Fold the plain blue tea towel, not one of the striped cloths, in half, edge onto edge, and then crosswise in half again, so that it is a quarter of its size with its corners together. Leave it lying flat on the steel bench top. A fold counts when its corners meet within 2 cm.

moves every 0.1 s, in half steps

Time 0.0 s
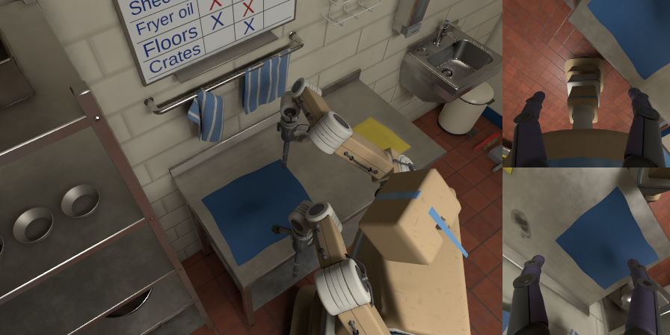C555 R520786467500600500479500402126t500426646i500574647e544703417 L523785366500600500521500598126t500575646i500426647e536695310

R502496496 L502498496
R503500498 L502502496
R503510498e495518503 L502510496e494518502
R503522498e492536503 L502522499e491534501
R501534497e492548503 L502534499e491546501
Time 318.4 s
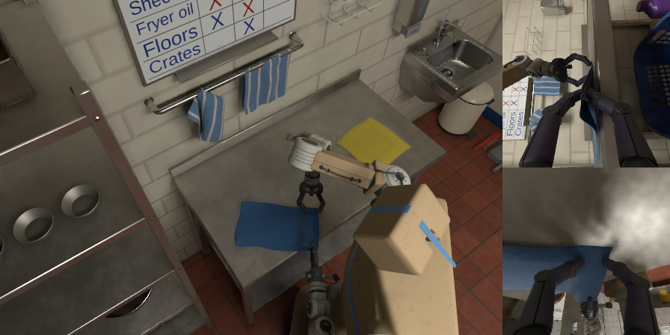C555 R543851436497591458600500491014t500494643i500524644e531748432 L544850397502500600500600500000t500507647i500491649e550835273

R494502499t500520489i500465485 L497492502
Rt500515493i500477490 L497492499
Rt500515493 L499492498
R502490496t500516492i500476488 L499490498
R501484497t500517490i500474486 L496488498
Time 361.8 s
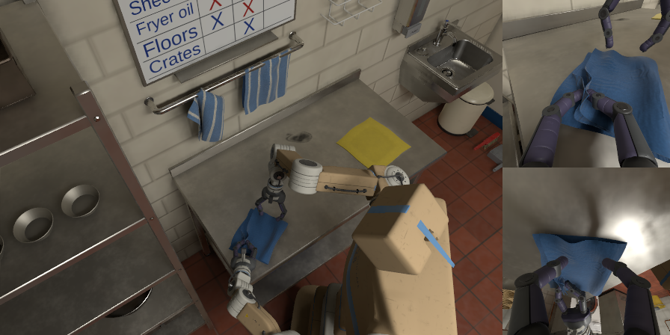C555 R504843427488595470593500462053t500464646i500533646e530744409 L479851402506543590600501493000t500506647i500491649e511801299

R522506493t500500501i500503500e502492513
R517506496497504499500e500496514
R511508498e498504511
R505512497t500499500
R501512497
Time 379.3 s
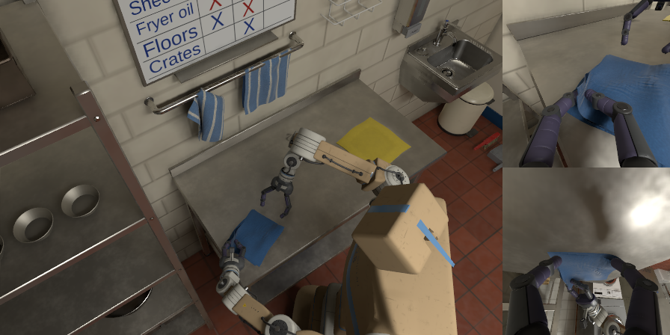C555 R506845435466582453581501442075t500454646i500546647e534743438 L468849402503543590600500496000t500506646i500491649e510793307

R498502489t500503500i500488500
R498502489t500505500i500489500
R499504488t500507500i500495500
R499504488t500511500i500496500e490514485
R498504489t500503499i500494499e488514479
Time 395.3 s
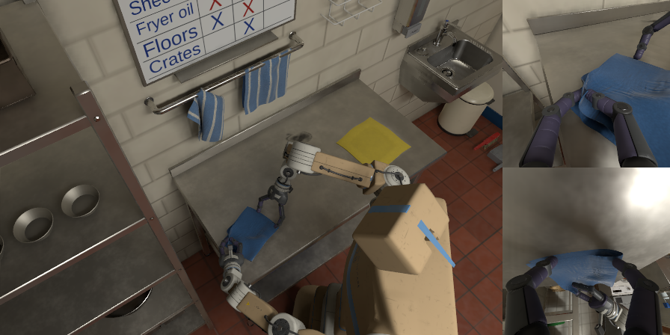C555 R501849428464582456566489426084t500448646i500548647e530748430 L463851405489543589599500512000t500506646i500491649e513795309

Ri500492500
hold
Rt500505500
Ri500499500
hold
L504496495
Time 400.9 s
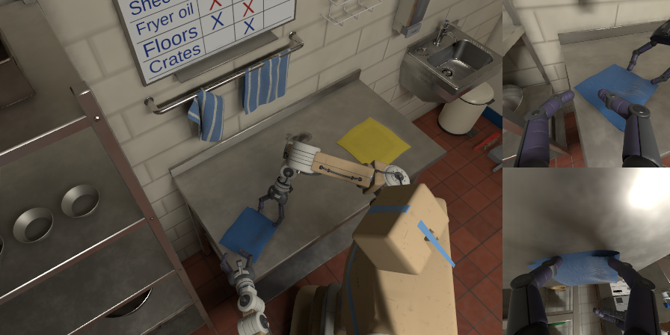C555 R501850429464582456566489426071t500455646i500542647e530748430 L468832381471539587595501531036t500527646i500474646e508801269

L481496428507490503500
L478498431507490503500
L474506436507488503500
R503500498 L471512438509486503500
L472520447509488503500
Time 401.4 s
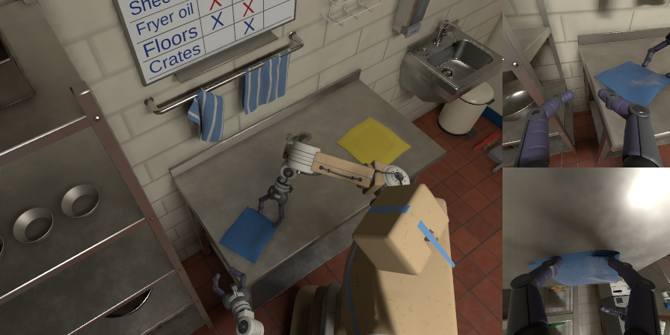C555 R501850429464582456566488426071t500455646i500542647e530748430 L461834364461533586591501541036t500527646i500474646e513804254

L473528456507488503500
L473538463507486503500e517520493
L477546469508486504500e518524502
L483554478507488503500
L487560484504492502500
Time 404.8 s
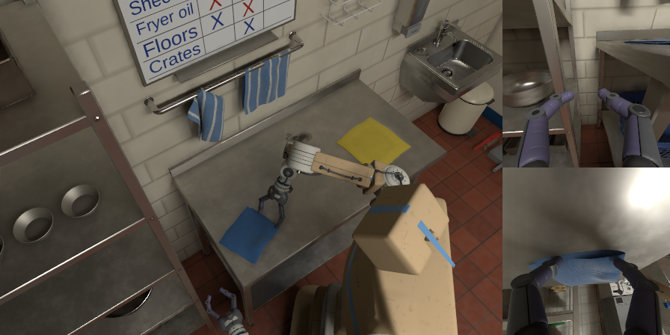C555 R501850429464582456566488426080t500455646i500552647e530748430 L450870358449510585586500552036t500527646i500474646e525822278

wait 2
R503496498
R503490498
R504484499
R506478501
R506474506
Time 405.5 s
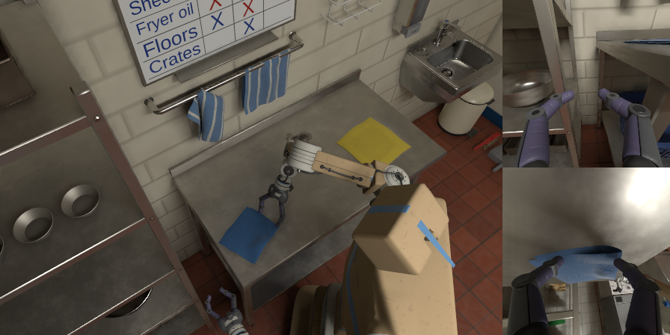C555 R502846429465582455566488426079t500457646i500552647e531746430 L450870358449510585586500552036t500527646i500474646e525822278

R509472511
R513470513
R514470514
R513474516
R512478514
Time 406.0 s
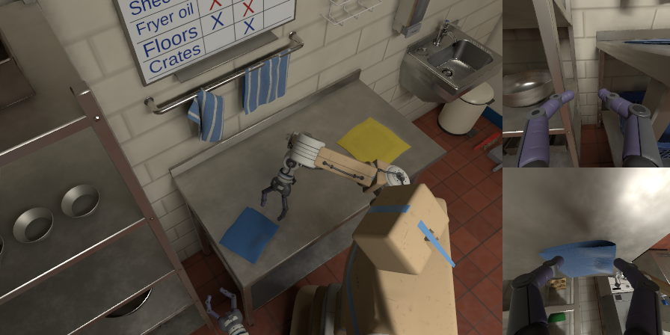C555 R504840433465582455566488426079t500457646i500552647e533741431 L450870358449510585586500552036t500527646i500474646e525822278

R512482511
R510486508
R506490506
R505494504
hold
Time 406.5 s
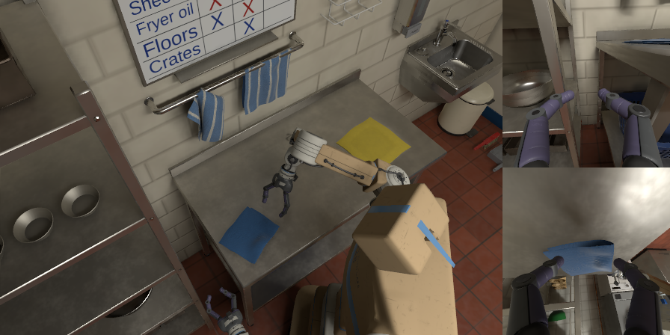C555 R506838435465582455566488426079t500457646i500552647e534739433 L450870358449510585586500552036t500527646i500474646e525822278

R504496499
hold
hold
L504494495500498500500
L507494493500494500500
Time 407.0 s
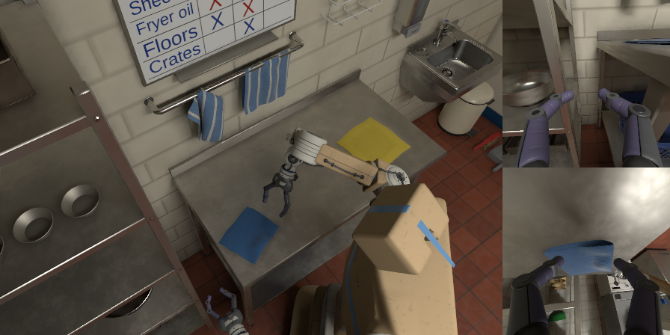C555 R506837435465582455566488426079t500457646i500552647e534739433 L450870357448511585585500552036t500527646i500474646e526822277

L511496488501490502500
L515496483501488502500
L521496477501484502500
L524494475501480502500e527516468
L524494472501478502500
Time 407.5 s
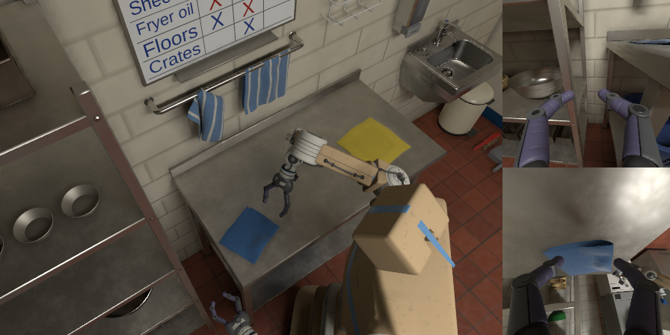C555 R506837435465582455566488426079t500457646i500552647e534739433 L454870352436510576577500564036t500527646i500474646e532826269

L525496469501478502500
L523496470503478501500
L523496473503480501500
R502498499 L521496481501488502500
L518496488501494502500
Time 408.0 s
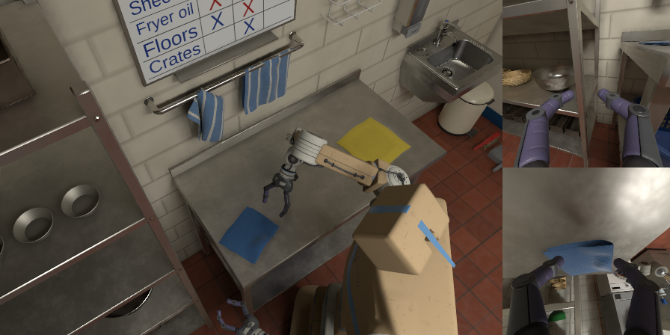C555 R506837435465582455566488426079t500457646i500552647e534739433 L459870345425509566566500575036t500527646i500474646e540830263

L514498493
L509498496
L505498497
hold
L502496499
hold
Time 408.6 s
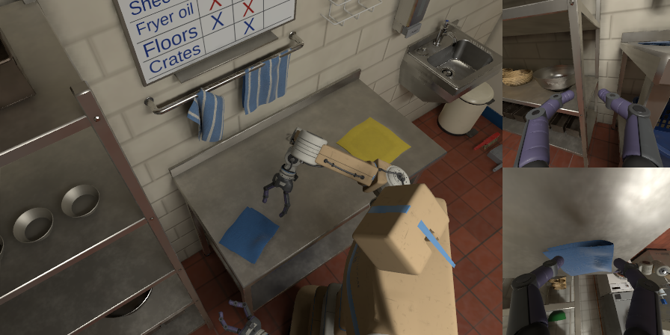C555 R506837435465582455566488426079t500457646i500552647e534739433 L461870344425508565565500576036t500527646i500474646e542831262

R502496499500498500500t500506500i500495500
R496496501504492499500t500512500i500489500
R491498501508484502500t500512500i500489500
R487498502511478502500t500512500i500489500
R485498503511476502500t500505500i500488500
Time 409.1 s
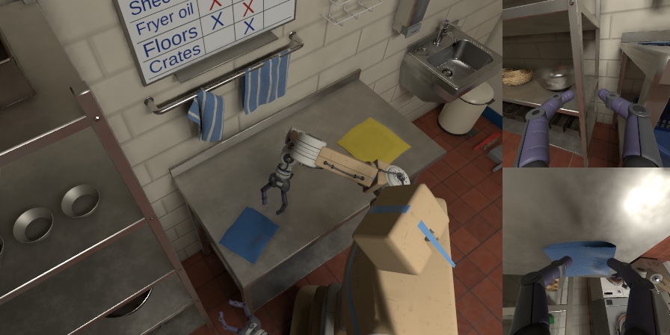C555 R504837435470585456575492434051t500472646i500539647e533740431 L461870344425508565565500576036t500527646i500474646e542831262

R484498501513474501500t500505500i500488500
R484498501514474503500t500503500i500488500
R482498502514472503500t500505499i500495499
R482498502514470503500t500513496i500483495
R482500502514470503500t500503499i500495499
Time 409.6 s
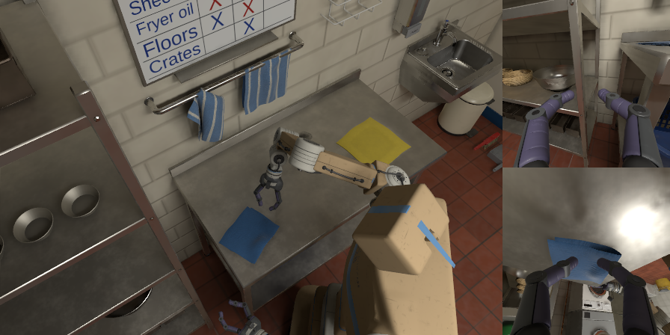C555 R499838436480590460590501456023t500482644i500521645e532742427 L461869344425508565565500576036t500527646i500474646e542831262

R481502503517470503500t500507498i500487497
R478502503517468503500t500493502i500504502
R479502502517468503500
R479506504517466503500
R479506504517466503500
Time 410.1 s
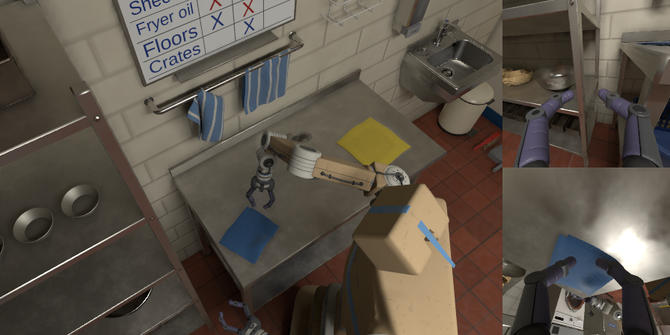C555 R493840438488594469599507485030t500476646i500523646e530745424 L461870344425508565565500576036t500527646i500474646e542831262

R479506502517466503500
R479508502517466503500
R479508502517468503500
R481510503517468503500
R481508503514470503500
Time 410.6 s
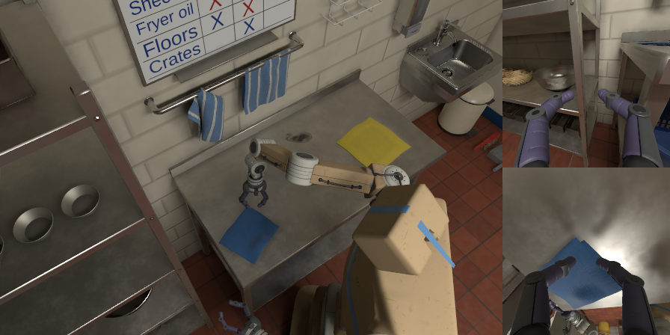C555 R487843439494598481598509517031t500476646i500523646e528750421 L461870344425508565565500576036t500527646i500474646e542831262

R482510502514470503500
R485510503514472503500
R486510500514472503500
R487510502514474503500
R491512501514476503500
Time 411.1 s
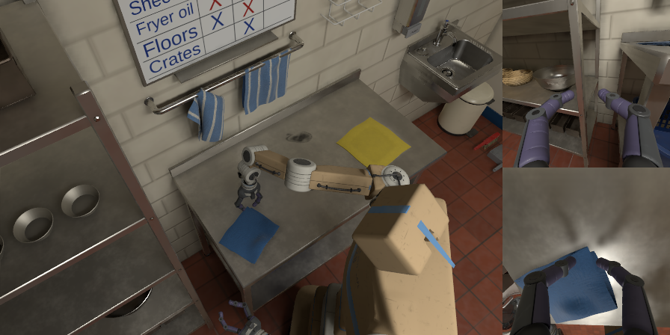C555 R482846440496600492590507543031t500476646i500523646e527755418 L461870344425508565565500576036t500527646i500474646e542831262

R497510499511478502500
R502508499508480502500
R503504498506488501500
R503500501
hold
hold
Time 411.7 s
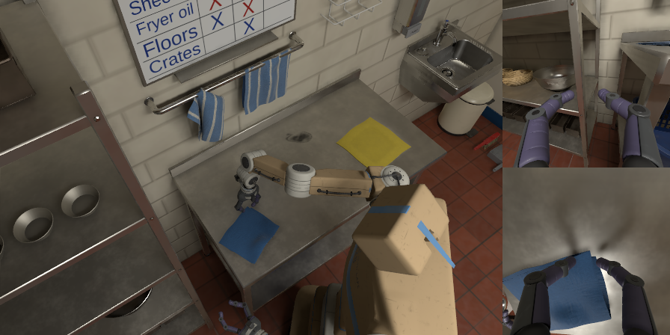C555 R481848440496600497585505553031t500476646i500523646e527758415 L461870344425508565565500576036t500527646i500474646e542831262

hold
hold
R504496499
R506498501
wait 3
R503500498
R503506498
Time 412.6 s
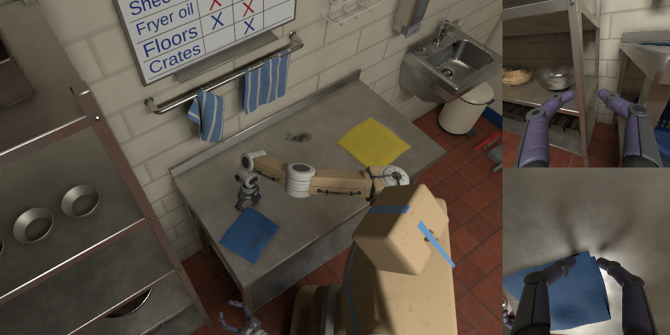C555 R482849441496600497585505553031t500476646i500523646e527758414 L461870344425508565565500576036t500527646i500474646e542831262

R503508498
R503506498
R504504499
R504504499
hold
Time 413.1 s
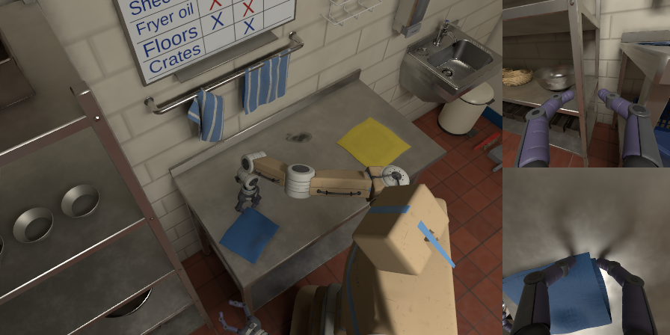C555 R482851440496600497585505553031t500476646i500523646e527759415 L461869344425508565565500576036t500527646i500474646e542831262

hold
Ri500501501
hold
hold
Rt500508500
hold
Rt500506500
R504504499
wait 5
R503504501500504500500
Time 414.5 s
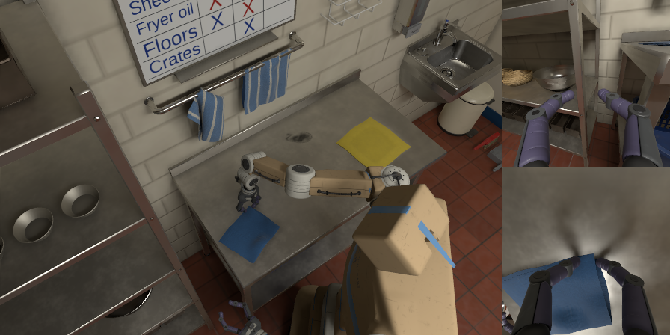C555 R482851440496600497585505553024t500483646i500523646e527759415 L461870344425508565565500576036t500527646i500474646e542831262

R503504501500508500500
R503504501500510500500
R504504502500510500500
hold
hold
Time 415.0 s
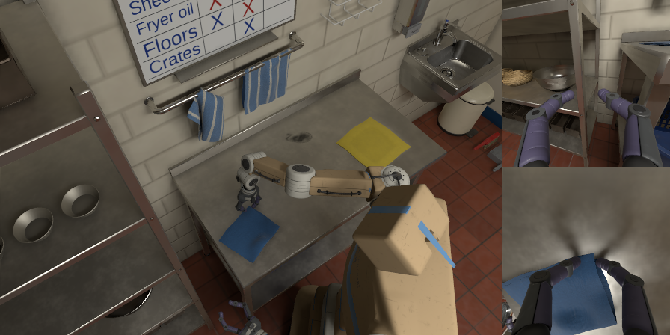C555 R481851440496600498588505547024t500483646i500523646e527759415 L461870344425508565565499576036t500527646i500474646e542831262

Rt500505501
hold
Rt500504500
hold
hold
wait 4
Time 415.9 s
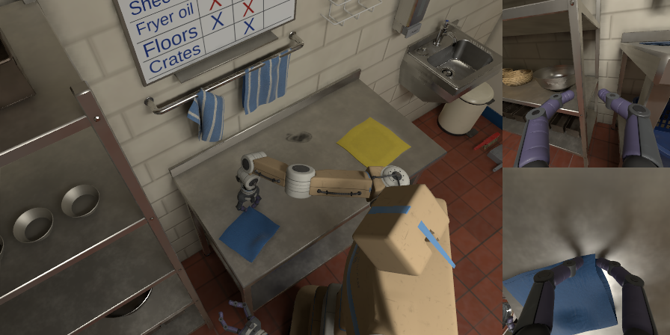C555 R481850440495600498588505547020t500488646i500524647e527759415 L461870344425508565565499576036t500527646i500474646e542831262

Re501500509
Re501494509
Re501488512
R506500501
R506496501
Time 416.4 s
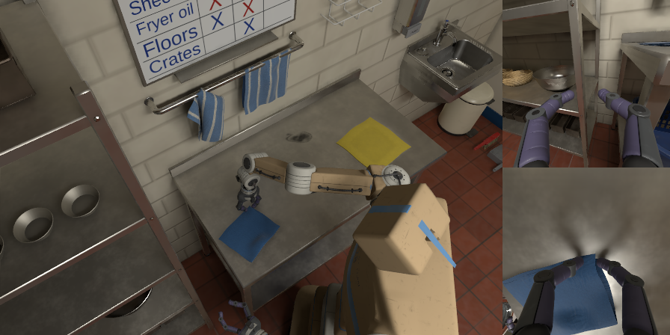C555 R481850441496600498588505547020t500488646i500524647e527756416 L461869344425508565565500576036t500527646i500474646e542830263

R506490501
R504482502
R506472501
R509464503
R516458506
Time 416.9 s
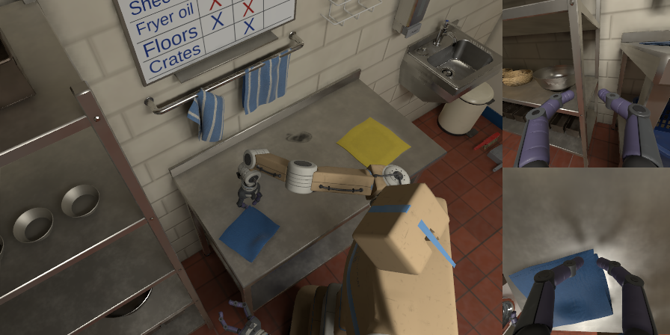C555 R482844441495600498588505547020t500488646i500524647e528752414 L461869344425508565565500576036t500527646i500474646e542830263

R523454509
R533452514
R543454517
R545458521
R545466521
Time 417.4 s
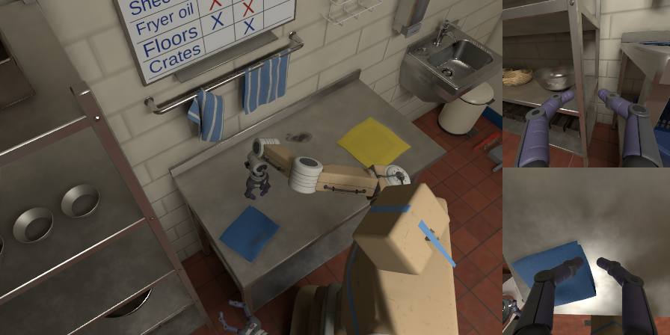C555 R492833446495600498588505547020t500488646i500524647e530744410 L461869344425508565565500576036t500527646i500474646e542830263

R541472518
R533482514
R523488509
hold
R503496501500500500500
R503498501
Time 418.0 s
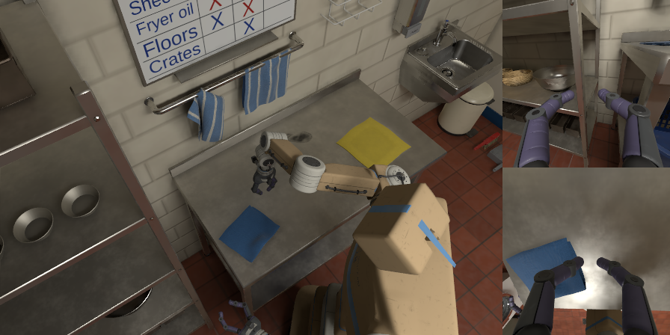C555 R497830448495600498588505547020t500488646i500524647e531740409 L461870344425508565565500576036t500527646i500474646e542830263

hold
hold
hold
R505496504500502500500t500487500 L501498502500502500500
R507494510499506498500t500475500i500512499 L498498504
R512488518496510498500t500466500i500524500e504490528 L492496510498506501500
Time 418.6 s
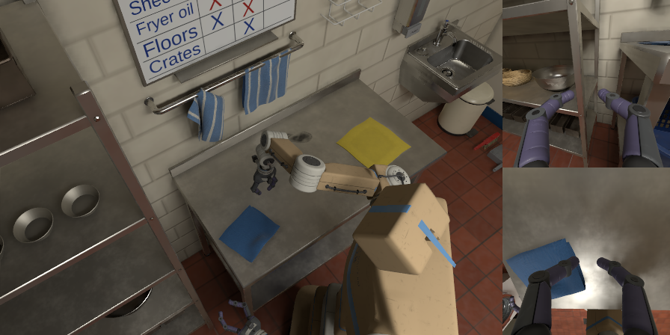C555 R498830449496600498589505546034t500476646i500526647e531740410 L460870345425508566566499575036t500527646i500474646e541830263

R515484526496514498500t500465500i500534500e507484539 L489496512498510501500
R520480534493518497500t500463500i500538500e507486546 L485498517499512498500
R523476542492522496500t500474500 L482496519499514498500
R525476548492526496500i500516498 L479496523500516500500
R529474551492528496500t500495499i500506499 L479498523500518500500
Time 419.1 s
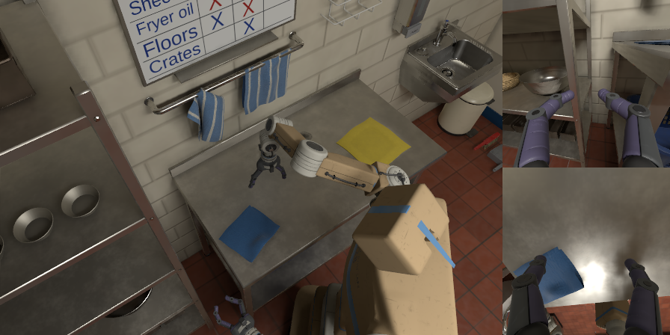C555 R502825459498600492596504529126t500427647i500571647e533736422 L456870350433509574574500567036t500527646i500474646e535828266

R530472552492528496500 L479498523499518498500
R529472551491526494500 L479498523499518498500
R525476546492524496500 L481498522499516498500
R523478542492522496500 L483496518497516499500
R522480533495520496500 L487496513498512501500
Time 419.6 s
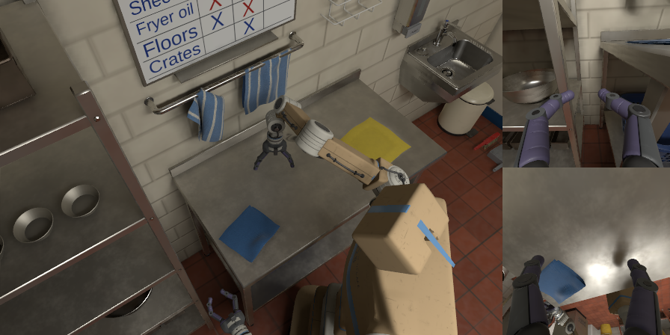C555 R509819472499599485600501505126t500425646i500574647e539733439 L451870356446510583584500555036t500527646i500474646e527823275

R517484522496514498500e523492538 L491496508500508500500
R512490514497510499500e519492528 L496496505500506500500
R507492507e513494520 L498496501
L500494500500502500500
hold
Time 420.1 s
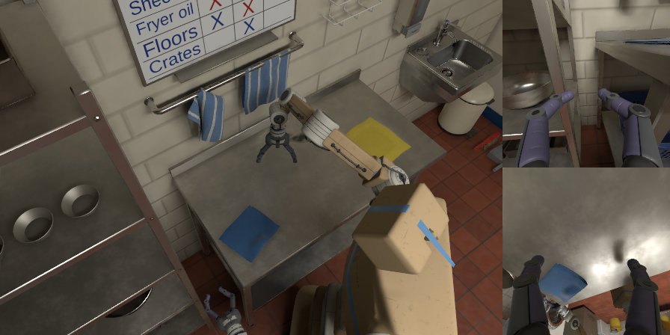C555 R512817476499598483600500497126t500425646i500574647e543730444 L449870358450510586586500550036t500527646i500474646e524821281

hold
R502496496 L503496498
hold
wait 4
R501496494 L505494497
hold
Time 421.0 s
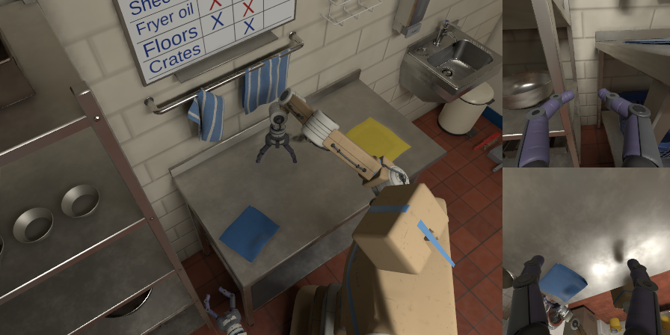C555 R511817476499598483600500497126t500425646i500574647e543730444 L449870358450510586587500550036t500527646i500474646e524821280

hold
hold
L501490497t500507500i500494500
L499482496t500519500i500482500
L498470494499500498500t500529500i500471500
L499460491496502498500t500535500i500464500
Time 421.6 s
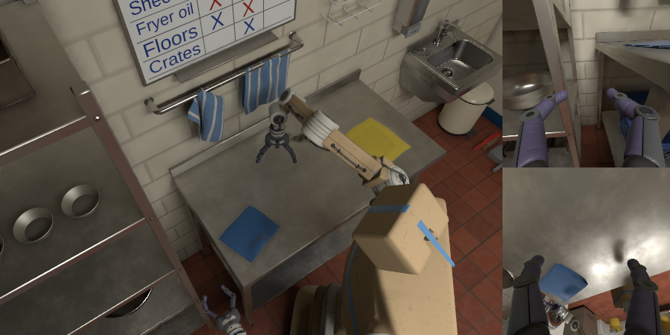C555 R511817476499598483600500497126t500425646i500574647e543730444 L448867358450511586586500550070t500545647i500458647e524821276

L499448488496502498500t500529500i500471501
L502438484493502497500t500518499i500480499e479468435
L506428479489504495500
L511422476488506493500
L519418475486506493500
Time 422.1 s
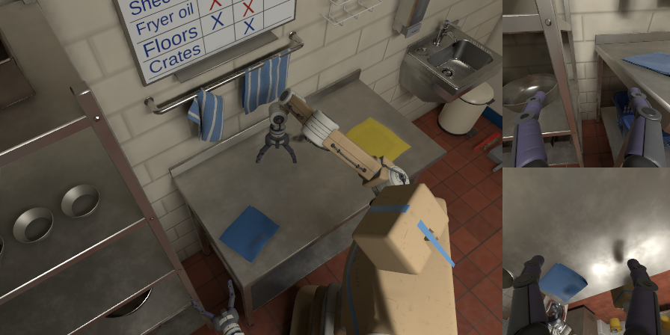C555 R511817476499598483600500497126t500425646i500574647e543730444 L449851354453520586588500548126t500574646i500427647e519812257

L526418473484506491500
L533420471484508491500
R503498498 L538424470484508491500
L543428471482508491500e488434453
L545430470482508491500e490434459
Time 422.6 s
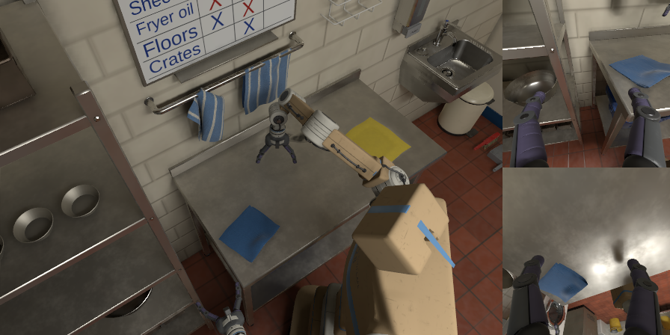C555 R511817476499598483600500497126t500425646i500574647e543730444 L457832346459537584590501544126t500575646i500426647e516797240

L542442472484506491500e495446470
L538448477487506492500e494452477
L531460482489506495500
L524470486492504496500
L518478491495502496500
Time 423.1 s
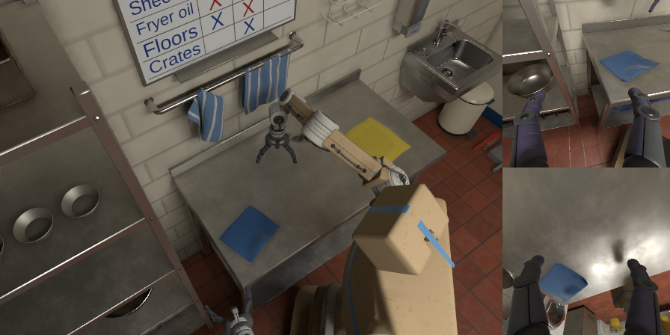C555 R511817476499599483600500497126t500425646i500574647e543730444 L466821340465548580592501540126t500575646i500426647e516785233

L512484492496502498500
L507492496
L504496499
hold
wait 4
L501498502
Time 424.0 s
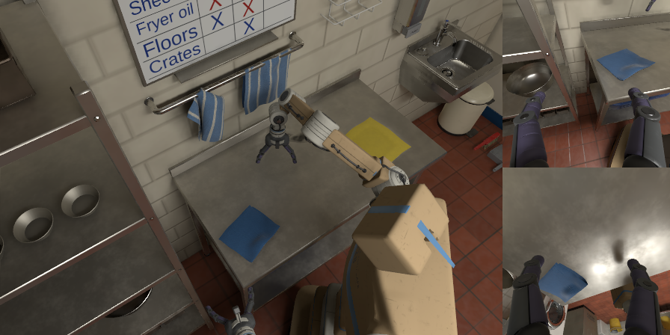C555 R511817476499599483600500497126t500425646i500574647e543730444 L467819339466550580592500539126t500575646i500426647e516784232

hold
hold
hold
hold
hold
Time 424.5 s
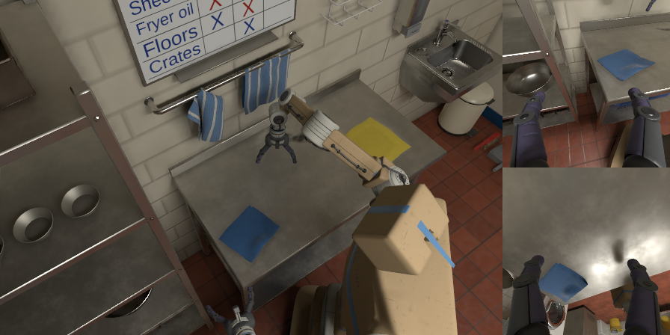C555 R511817476499599483600500497126t500425646i500574647e543730444 L467819339466550580592500539126t500575646i500426647e515784233

hold
hold
hold
hold
hold
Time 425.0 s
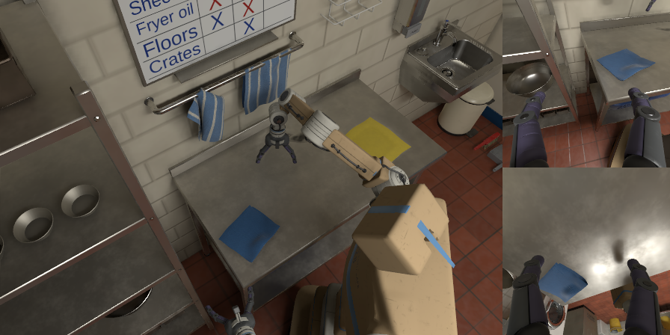C555 R511817476499599483600500497126t500425646i500574647e543730444 L467819339466550580592500539126t500575646i500426647e515784233

done
